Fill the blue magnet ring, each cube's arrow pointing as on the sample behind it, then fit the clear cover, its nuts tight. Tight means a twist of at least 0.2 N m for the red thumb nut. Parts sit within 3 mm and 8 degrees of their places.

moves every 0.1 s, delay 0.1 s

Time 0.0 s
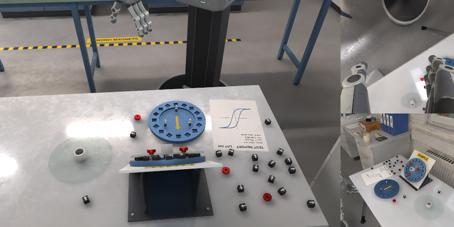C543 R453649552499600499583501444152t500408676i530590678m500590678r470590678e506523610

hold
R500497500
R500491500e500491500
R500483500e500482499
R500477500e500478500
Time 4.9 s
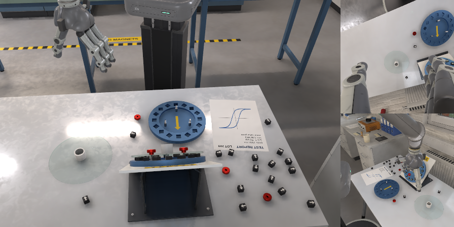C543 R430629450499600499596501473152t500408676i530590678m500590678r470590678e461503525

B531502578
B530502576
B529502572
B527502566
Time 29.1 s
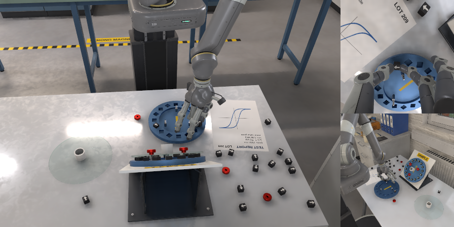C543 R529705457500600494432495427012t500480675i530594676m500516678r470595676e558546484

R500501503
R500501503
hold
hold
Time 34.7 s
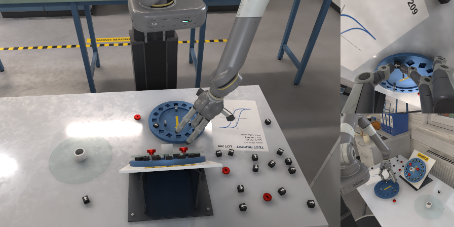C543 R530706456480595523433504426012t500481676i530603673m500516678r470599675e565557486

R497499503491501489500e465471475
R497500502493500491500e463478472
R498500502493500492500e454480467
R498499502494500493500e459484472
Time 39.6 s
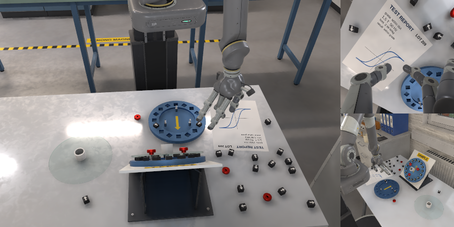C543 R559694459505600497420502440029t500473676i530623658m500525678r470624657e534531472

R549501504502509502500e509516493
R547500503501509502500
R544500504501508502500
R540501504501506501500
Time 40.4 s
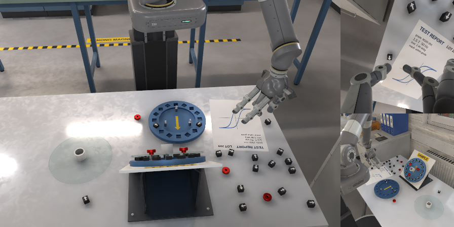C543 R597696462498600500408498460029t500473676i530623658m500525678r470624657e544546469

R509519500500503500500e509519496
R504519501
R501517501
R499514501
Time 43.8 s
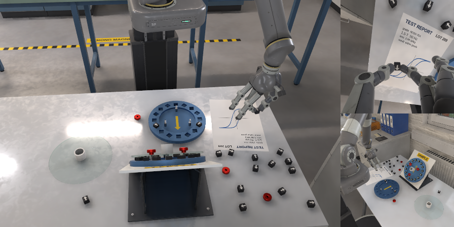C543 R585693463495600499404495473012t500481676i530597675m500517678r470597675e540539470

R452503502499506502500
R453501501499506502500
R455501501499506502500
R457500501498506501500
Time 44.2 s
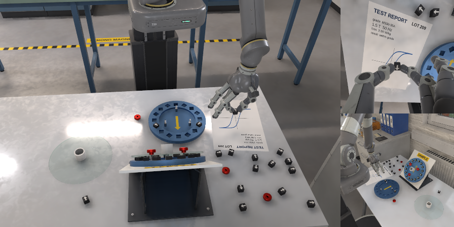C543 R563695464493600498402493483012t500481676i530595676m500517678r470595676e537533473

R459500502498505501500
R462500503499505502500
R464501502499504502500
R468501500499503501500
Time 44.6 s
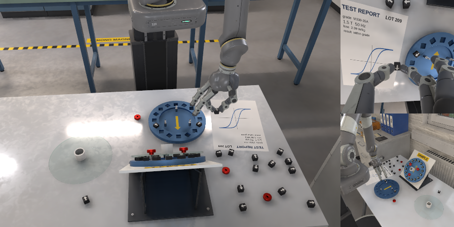C543 R545695464492600496401491492012t500481676i530595676m500517678r470595676e538530478

R473504502
R477508502500502501500
R485512501499502501500
R493514499e523518507
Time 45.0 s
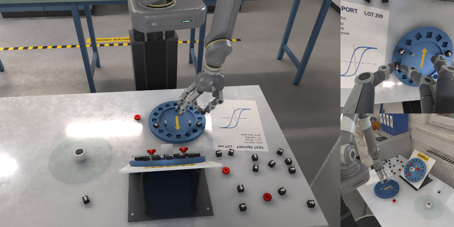C543 R533697465491600496401491496012t500481676i530595676m500517678r470595676e545532483

R498513500e515516501
R499512499e513514502
R500507500e509509503
Re503503502
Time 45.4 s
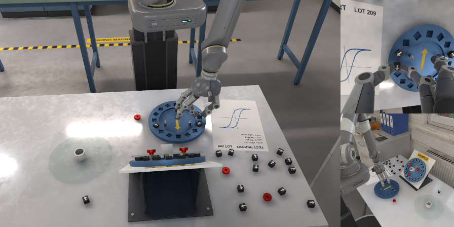C543 R531703465490599495401490497012t500481676i530595676m500517678r470595676e553539484

hold
hold
R500501500
R500503500
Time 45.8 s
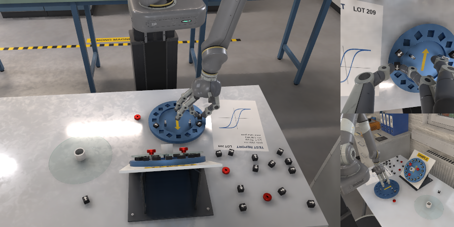C543 R531703465490599495401490496012t500481676i530595676m500517678r470595676e554540485

R500504500
R500503500
hold
R501501501
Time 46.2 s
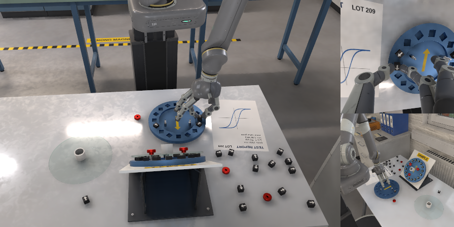C543 R531705465490599495401490496012t500481675i530595676m500517678r470595676e555541485

R501502502
R502502503
hold
hold
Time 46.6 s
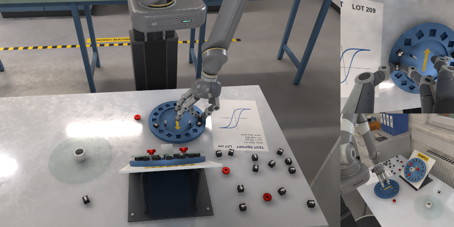C543 R531705466490599495401490496012t500481676i530595676m500516677r470595676e556542486

hold
Rt500507498m500490497
Rt500502499m500496499
Rt500499500m500501500
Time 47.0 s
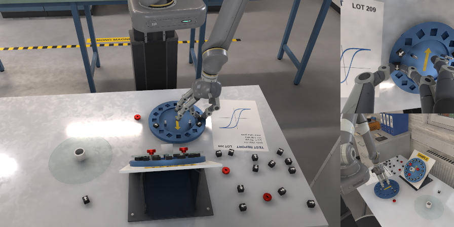C543 R531705466490599495401490496012t500481676i530595676m500517677r470595676e556542486

Rt500498500m500502500
Rt500497500m500503500
Rt500494500i500504498m500505500r500504498
Rt500494500i500516491m500505500r500515492
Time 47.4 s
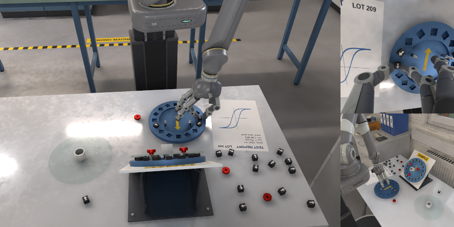C543 R531705466490599495401490496016t500479676i530595676m500519678r470595676e556542486

Rt500495500i500520489m500504500r500517491
Ri500517490m500503500r500516490
Ri500515490r500516489
Ri500510492r500513490
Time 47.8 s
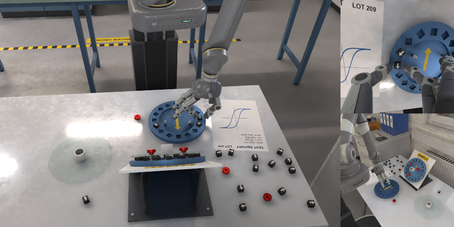C543 R531705466490599495401490496027t500474676i530613666m500524678r470611668e556542486

Ri500508494
hold
hold
R499491499i500504496r500501499
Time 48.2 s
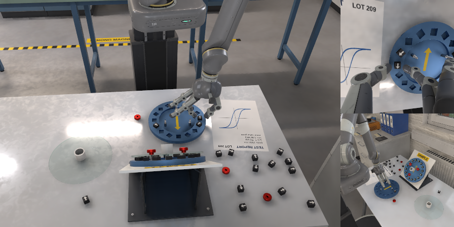C543 R531705466490599495401490496028t500473676i530621660m500525678r470624658e556542486

R499481499i500503497
R500473500500502500500i500503497
R501468500500504500500i500504496
R499463498500504499500
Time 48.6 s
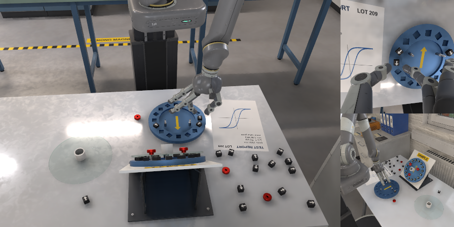C543 R531698466490599495400490498028t500473676i530622660m500525678r470625657e549534485

R496461496500505499500
R482469490501506500500
R468481483501507500500
R460493479501508499500
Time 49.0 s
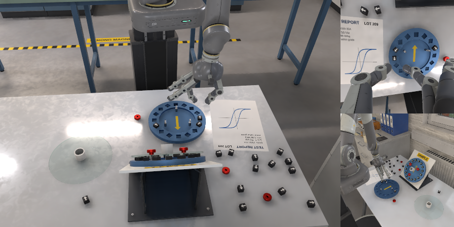C543 R528682463491599495401491505028t500473676i530622659m500525678r470625657e525518481

R458500477500509499500
R458502478500509499500
R459502478500509499500
R458500477500509499500e462502487
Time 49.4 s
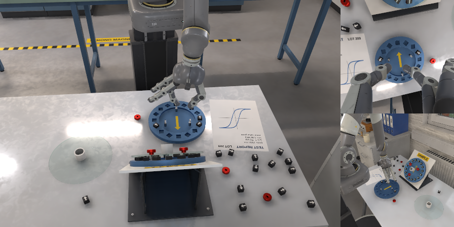C543 R510681454492600497402492518028t500473676i530622659m500525678r470625657e508516474

R457499476500509500500e457502489
R458499474500510500500e453504491
R459499472500510499500
R461500471500510499500
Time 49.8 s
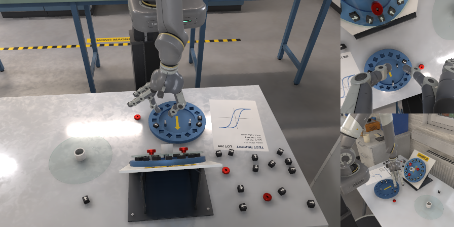C543 R492681443492600498405493532028t500473676i530622659m500525678r470625657e488517469

R464500469500510499500
R466499466500510499500
R467499465499510499500
R468499462499510499500
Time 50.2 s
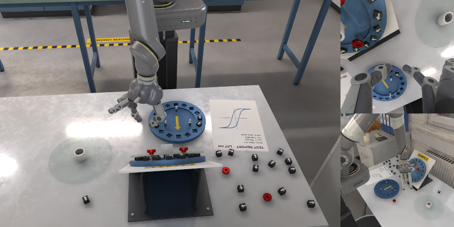C543 R475680429494600500411495546028t500473676i530622659m500525678r470625657e468522467

R469500460500510500500e467518494
R469502461500510500500e464522494
R468503462500510499500e463525496
R469502462500510499500e465527497
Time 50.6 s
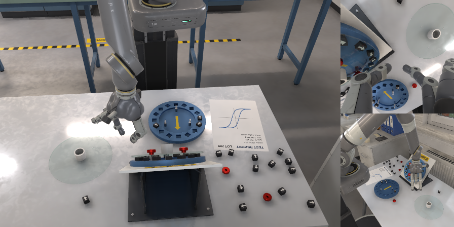C543 R461681412495600501419495559028t500473676i530622659m500525678r470625657e453530464

R471501460499510499500e469529496
R472501460499509499500e471530496
R472500462499509499500e474532495
R472500463500509499500e478533495
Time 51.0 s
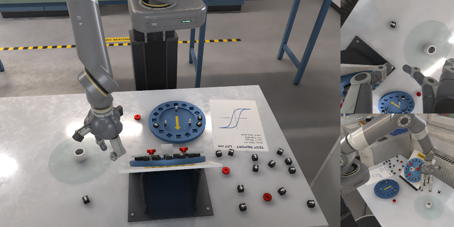C543 R448681395497600502429496570028t500473676i530622659m500525678r470625657e439543462

R472500463500509500500e481536494
R473503464499508500500e486537492
R475508466499507500500e490540491
R483518477499506500500e495537490
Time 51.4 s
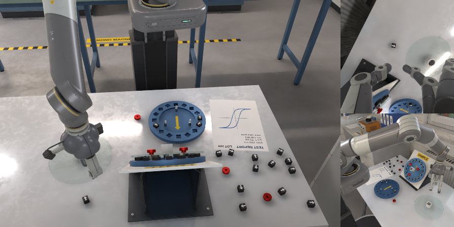C543 R435682379498600503439496579028t500473676i530622659m500525678r470625657e430559459

R491528488499505500500
R497531495499504500500
R500529498499504500500
R501527499499503500500
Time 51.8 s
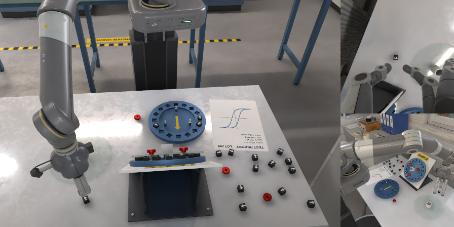C543 R430692372500600503446497584028t500473676i530622659m500525678r470625657e429574455

R501524500499503500500
R502522501500502500500
R502520501
R501516500
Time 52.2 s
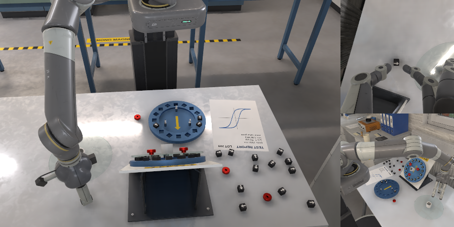C543 R430703372500600503450497586028t500473676i530622659m500525678r470625657e430582453

R500512500
R499506500
hold
R500500500
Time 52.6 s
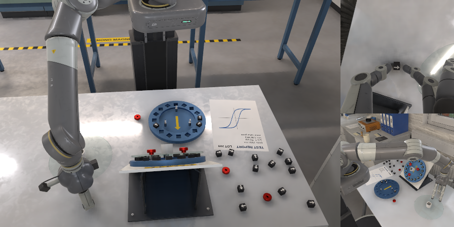C543 R430709372500600503450497586028t500473676i530622659m500525678r470625657e431586452

hold
Rt500503500i500503497m500497500
Rt500505500m500495500
hold
Rt500505500i500503497m500495500
Rt500505500m500495500
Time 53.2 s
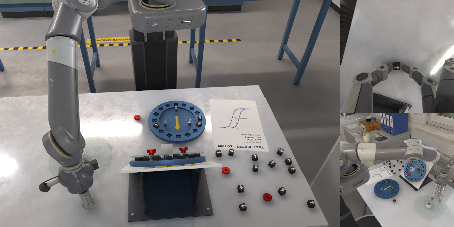C543 R430709372500600503450497586021t500477676i530621660m500521678r470625657e431586452

Rt500505500m500495500
Rt500502500m500495500
Rt500503499i500503497m500495498r500499501
Rt500506497i500500499m500490495r500495504
Rt500510496i500496503m500486494r500493506
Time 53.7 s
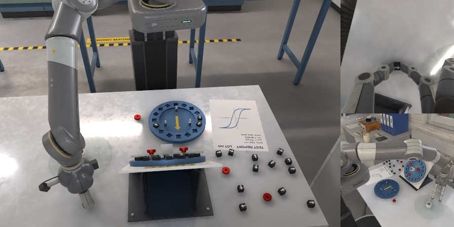C543 R430708372500600503450497586014t500480676i530620661m500518679r470625657e431585452

Ri500494505r500493506
R500500500i500494504m500486495r500492506
Ri500496503r500492506
Ri500497502r500492506
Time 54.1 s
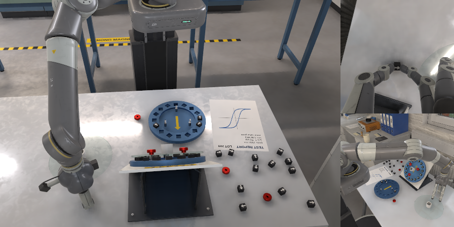C543 R430709372500600503450497586013t500481676i530612667m500516677r470617664e431586452

Ri500495503r500492505
R500499500i500497502r500492505
R500491500i500497502
R500480501i500497502r500494503
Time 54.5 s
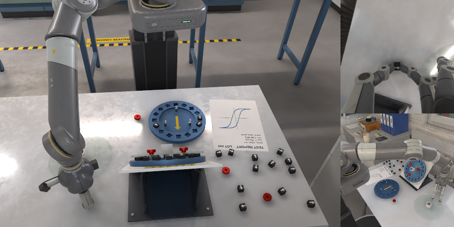C543 R430709372500600503450497586012t500481676i530607671m500516678r470606671e431586452

R501472503500498500500i500498501r500495503
R503469507500494500500
R510474519500491500500r500496502
R516483533500489501500i500498501r500498501
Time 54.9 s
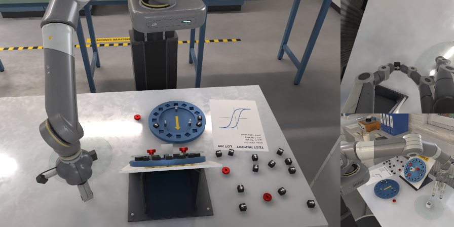C543 R431698373500600503446498584012t500481676i530605672m500516678r470601674e429576455

R521491541500487501500
R522496545500486500500i500497502r500498500
R521498546500485500500
R521499546500484500500
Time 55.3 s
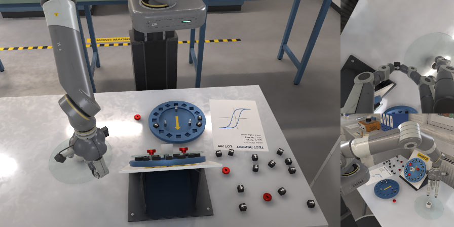C543 R439693390498600501431498572012t500481676i530603673m500516678r470598675e425560463

R522500545500483500500i500500499m500487495r500498501
R522502545501483501500
R524502545501483501500
R526502544500483501500i500496502
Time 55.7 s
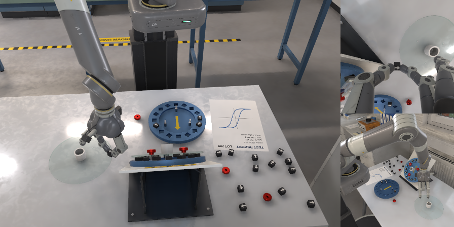C543 R449693410496600500415497552012t500481676i530601673m500516678r470596676e425549469

R529502541500483501500i500494503e507487502
R531502537501483501500
R534502532501484500500
R537501528501486500500i500497501
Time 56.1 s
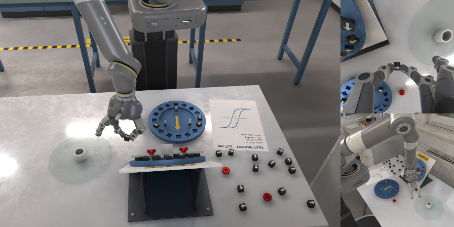C543 R462694428495600498404495528012t500481676i530597675m500516678r470595676e429543469

R536501525501488501500e517498488
R533502521500489501500e514502487
R530501518500490500500e513503488
R527501517500492500500e513503489
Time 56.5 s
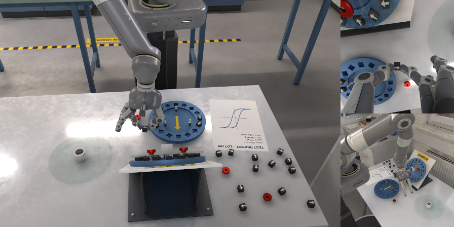C543 R477694439494600497401494509012t500481676i530594676m500516678r470595676e437542464

R525504515500493501500e512507488
R522508511500494500500
R515513507500496500500
R509516504
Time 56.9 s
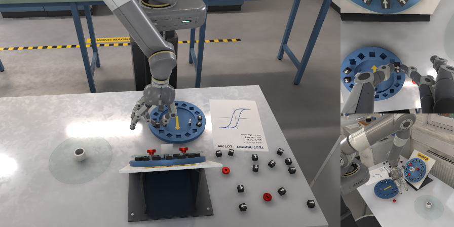C543 R489696446494600496400494497012t500481676i530594676m500516678r470595676e442545459

R504515501
R501513500
R500508500
R500502500
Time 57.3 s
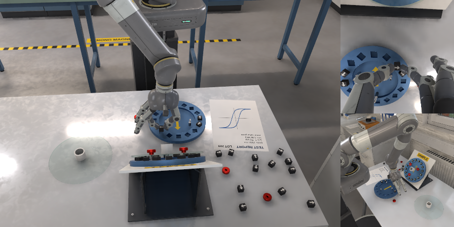C543 R491703447493600496400493496012t500481676i530594676m500516678r470595676e443552454

hold
hold
R500501500
R500502499
R499503500
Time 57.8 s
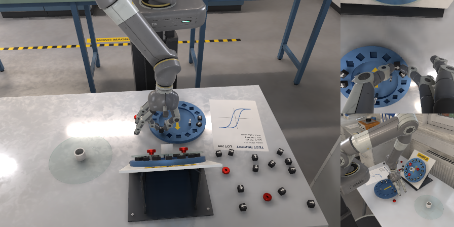C543 R491704447494600496400493496012t500481676i530594676m500516678r470595676e443553454

R499503500
R500502501
R501501501
R501501502e496504500
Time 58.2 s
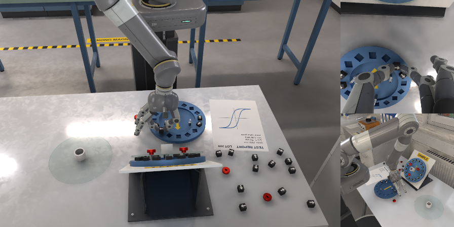C543 R491705447494600496400493496012t500481676i530594676m500516678r470595676e443554454

R501500502e496503501
R500500502e498501500
hold
hold
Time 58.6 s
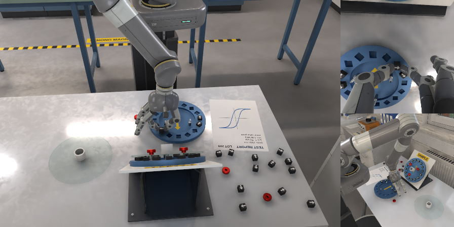C543 R491705447494600496400493496012t500481676i530594676m500516678r470595676e442555454

hold
Rt500507497m500490496
Rt500502499m500497499
Rt500499500m500501500
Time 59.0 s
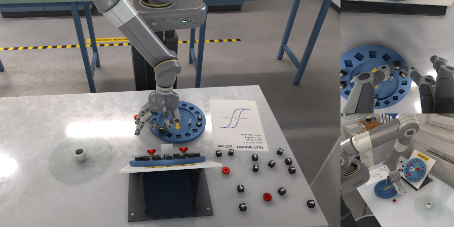C543 R491705447494600496400493496012t500481676i530594676m500516678r470595676e442555453

Rt500498500m500502500
Rt500497500m500503500
Rt500495500m500504500
Rt500494500i500515492m500506500r500515492
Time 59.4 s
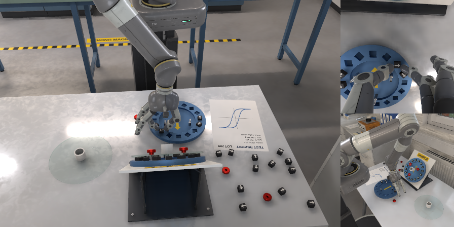C543 R491705448494600496400493496016t500479676i530594676m500519678r470595676e442555453

Ri500520489r500520489
Ri500522487r500520488
Ri500517488r500515489
Ri500511491r500511491
